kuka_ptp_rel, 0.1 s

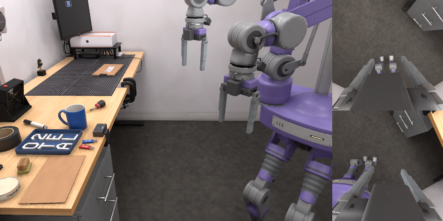R joints 30 -11 94 4 83 -30, 289 -351 535, 0 0 -100, 0 -100 0, 80. L joints -27 18 102 -4 83 27, 440 -58 454, 0 0 -100, 0 -100 0, 80. Torso joints 280. Camera 1007 260 801, -61 -65 -44, -73 69 -1

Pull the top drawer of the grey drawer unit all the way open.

; hold
